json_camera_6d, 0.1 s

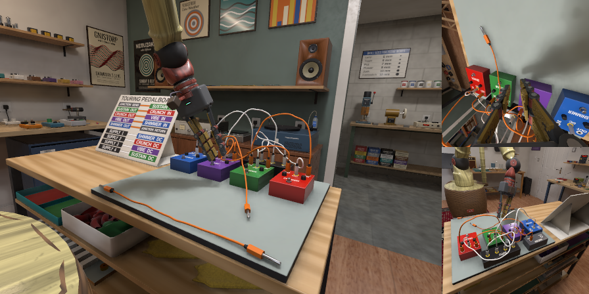R -13 10 633, 41 88 23, -84 27 47, 24. Camera 253, 4 -98 -20
{"arm": {"position": [-0.013, 0.010, 0.633], "rotation": [-0.351, 0.382, -0.855, -0.841, 0.272, 0.468], "gripper": 0.024}}

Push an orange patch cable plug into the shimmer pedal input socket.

{"arm": {"position": [0.001, 0.018, 0.609], "rotation": [-0.213, 0.260, -0.942, -0.938, 0.217, 0.272], "gripper": 0.024}}
